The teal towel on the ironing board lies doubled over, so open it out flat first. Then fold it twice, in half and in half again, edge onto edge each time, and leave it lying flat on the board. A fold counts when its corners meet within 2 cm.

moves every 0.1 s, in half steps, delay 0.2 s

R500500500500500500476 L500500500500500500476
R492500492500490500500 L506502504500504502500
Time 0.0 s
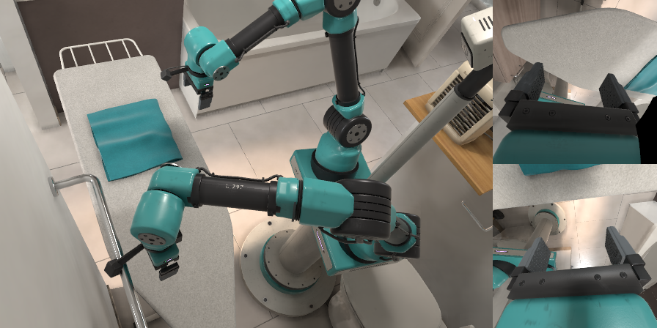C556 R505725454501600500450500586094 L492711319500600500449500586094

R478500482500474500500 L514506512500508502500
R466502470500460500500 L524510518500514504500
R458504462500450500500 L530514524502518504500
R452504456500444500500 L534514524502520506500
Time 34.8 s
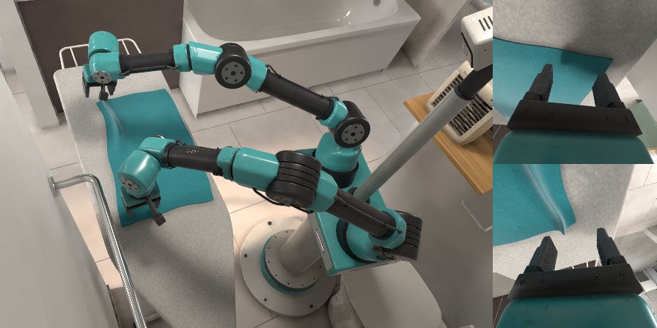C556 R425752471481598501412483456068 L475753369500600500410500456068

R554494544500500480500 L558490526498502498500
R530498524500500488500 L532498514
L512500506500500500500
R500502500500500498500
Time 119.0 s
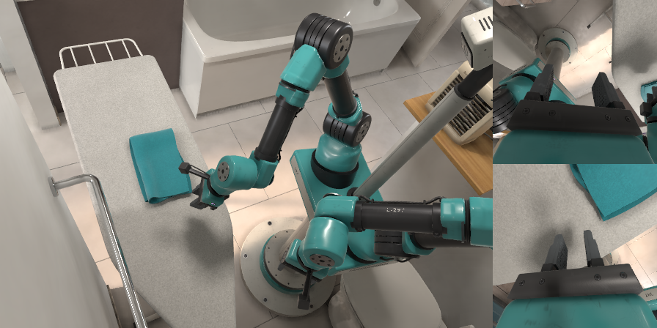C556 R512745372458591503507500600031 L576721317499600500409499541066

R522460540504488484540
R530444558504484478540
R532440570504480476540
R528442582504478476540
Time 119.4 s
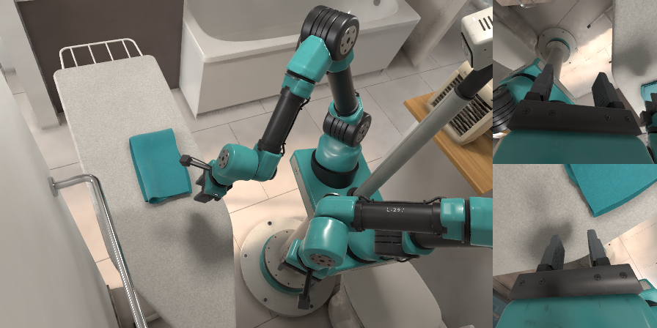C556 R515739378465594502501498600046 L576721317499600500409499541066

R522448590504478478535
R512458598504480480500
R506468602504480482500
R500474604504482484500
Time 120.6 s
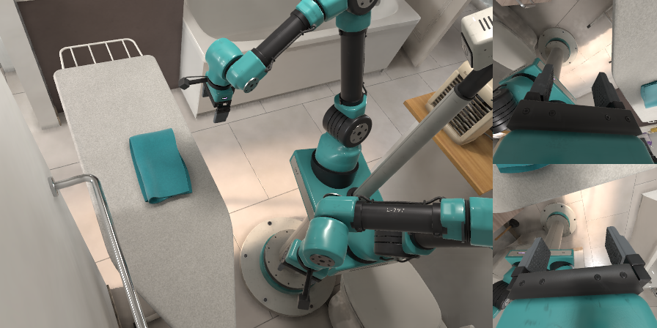C556 R518718442498600499461500592094 L576721317499600500409499541066

R486498572
R490500542502498500500
hold
hold
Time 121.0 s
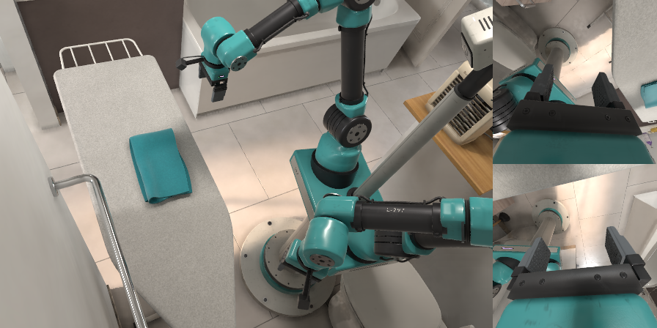C556 R515718459500600500457500590094 L576721317499600500409499541066

hold
hold
hold
hold
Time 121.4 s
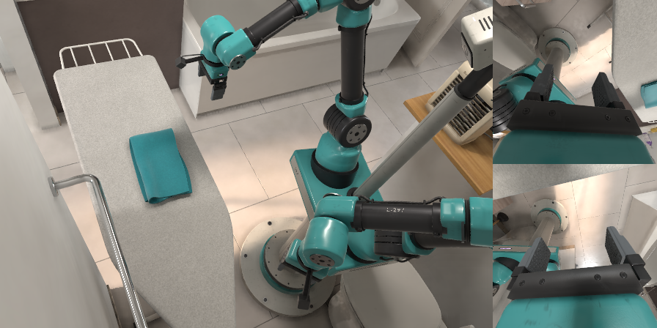C556 R515718460500600500456500590094 L576721317499600500409499541066

hold
hold
hold
hold
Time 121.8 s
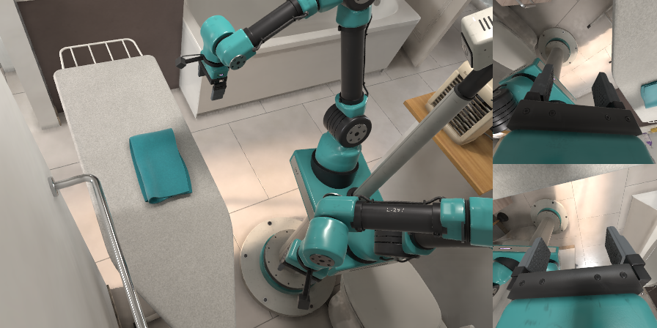C556 R515718460500600500456500590094 L576721317499600500409499541066

done
